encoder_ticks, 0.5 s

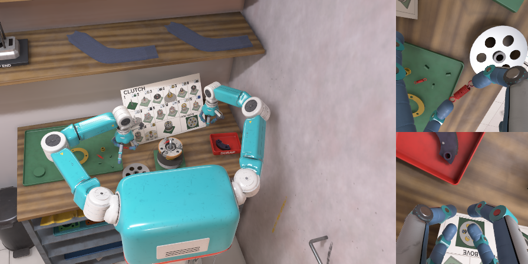R joints 106 47 -118 69 125 -66 -41, 576 -269 128, 0 1 -100, 34 94 1, 24, tips 0 -19 123, 19 0 123, 0 19 123, -19 0 123. L joints 82 51 -66 107 -88 94 -39, 435 162 160, 0 0 -100, -38 -93 0, 36, tips 0 25 111, 87 0 115, 0 -25 111, -86 0 116. Torso joints 413. Base. Camera -672 176 1555, 63 -20 -75, -21 -97 9
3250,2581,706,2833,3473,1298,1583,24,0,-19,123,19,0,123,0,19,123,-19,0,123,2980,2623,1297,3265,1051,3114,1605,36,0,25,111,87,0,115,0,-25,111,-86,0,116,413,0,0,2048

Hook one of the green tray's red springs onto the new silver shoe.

3249,2581,706,2833,3473,1298,1582,25,0,-18,123,18,0,123,0,19,123,-19,0,123,3091,2426,1302,3148,1085,3157,1593,21,0,22,109,90,0,113,0,-21,110,-86,0,116,413,0,0,2048
